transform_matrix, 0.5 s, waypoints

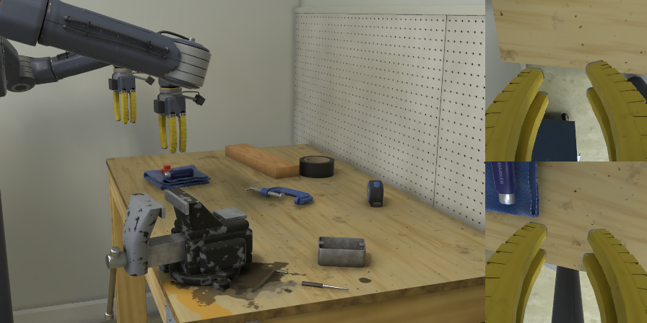R 560 58 139, 2 1 -100, -1 -100 -1, 41. L 552 458 161, 0 0 -100, 1 -100 0, 43. Camera -116 -1592 531, 47 85 -24, 88 -48 -1
right matrix: 1.000 -0.015 0.016 0.560 -0.015 -1.000 0.009 0.058 0.016 -0.009 -1.000 0.139; gripper: 0.041
left matrix: 1.000 0.015 -0.001 0.552 0.015 -1.000 0.001 0.458 -0.001 -0.001 -1.000 0.161; gripper: 0.043

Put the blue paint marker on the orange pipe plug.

right matrix: 1.000 -0.007 0.000 0.538 -0.007 -1.000 0.004 0.025 0.000 -0.004 -1.000 0.153; gripper: 0.040
left matrix: 1.000 0.015 -0.002 0.553 0.015 -1.000 0.003 0.458 -0.002 -0.003 -1.000 0.161; gripper: 0.042
